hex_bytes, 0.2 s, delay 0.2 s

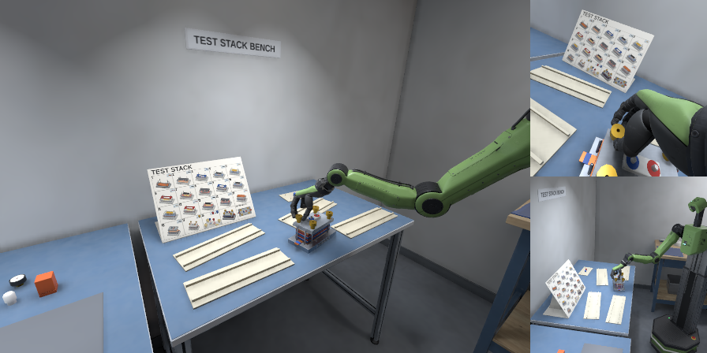R 135 448 832, -21 96 -18, -64 0 77, 18, tips 8 30 123, 26 63 125, 4 64 125, -10 43 55. Base. Camera 559, 0 32 95, 100 -1 0

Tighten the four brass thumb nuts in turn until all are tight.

80B7FA8038078067FBACA8307A88197EC85480181283280D8007E68348008007FD
